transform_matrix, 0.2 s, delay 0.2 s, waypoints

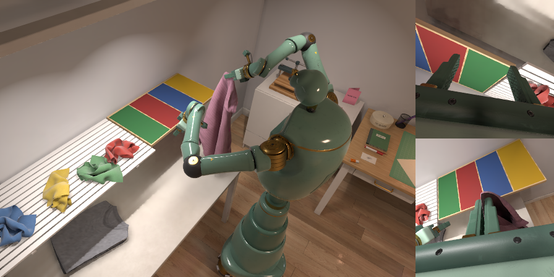R 472 -27 1487, 82 8 -57, 0 -99 -15, 3. L 531 249 1269, 50 -4 -86, -22 96 -17, 77. Base. Camera -240 1045 2302, 42 -57 -70, -75 -65 8
right matrix: 0.575 -0.004 0.818 0.472 -0.123 -0.989 0.082 -0.027 0.809 -0.147 -0.569 1.487; gripper: 0.003
left matrix: -0.837 -0.217 0.503 0.531 -0.273 0.961 -0.039 0.249 -0.475 -0.170 -0.863 1.269; gripper: 0.077
base: 0.000 0.000 0.000

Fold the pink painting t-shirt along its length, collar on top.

right matrix: 0.580 -0.005 0.814 0.472 -0.123 -0.989 0.082 -0.027 0.805 -0.148 -0.575 1.487; gripper: 0.004
left matrix: -0.837 -0.227 0.497 0.531 -0.280 0.960 -0.033 0.249 -0.470 -0.167 -0.867 1.269
base: -0.004 0.005 0.002
